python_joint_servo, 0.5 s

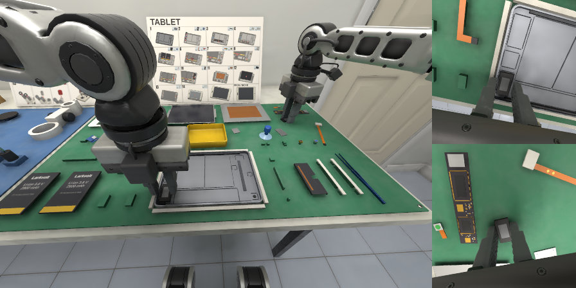R joints 111 36 -108 72 -73 90 -71, 540 -238 12, 1 -1 -100, -97 -25 0, 20. L joints 124 36 -99 132 117 -82 95, 273 98 24, 0 2 -100, 6 -100 -2, 24. Torso joints 164. Base. Head 0 41. Camera 124 0 260, 75 0 -66, 0 -100 0
right.servo_j([1.932, 0.624, -1.890, 1.261, -1.272, 1.564, -1.236])
right.gripper.move(0.020)
left.servo_j([2.157, 0.620, -1.734, 2.302, 2.049, -1.426, 1.659])
left.gripper.move(0.024)
torso.move(0.164)
base.move(0.000, 0.000, 0.000)
head.move(0.000, 0.722)

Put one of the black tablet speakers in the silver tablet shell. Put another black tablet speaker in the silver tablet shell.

right.gripper.move(0.017)
left.servo_j([2.151, 0.643, -1.730, 2.314, 2.043, -1.413, 1.651])
left.gripper.move(0.000)
